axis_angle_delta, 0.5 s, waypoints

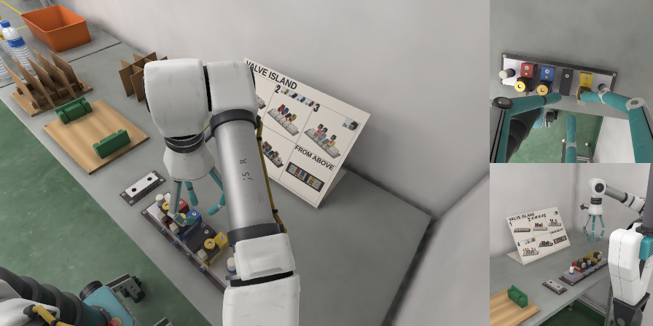R 393 -268 194, 0 -1 -100, -35 -94 1, 34, tips 0 -24 200, 20 11 199, -20 11 199. Base. Camera 215 -532 696, 51 42 -75, 65 -76 2

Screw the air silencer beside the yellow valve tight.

position: 0.0 1.7 0.2; rotation: 0.02 0.02 1.00 3.2; gripper: 3.4; index: 0.0 0.0 0.0; middle: 0.0 0.1 0.0
base: 0.0 0.0 0.0
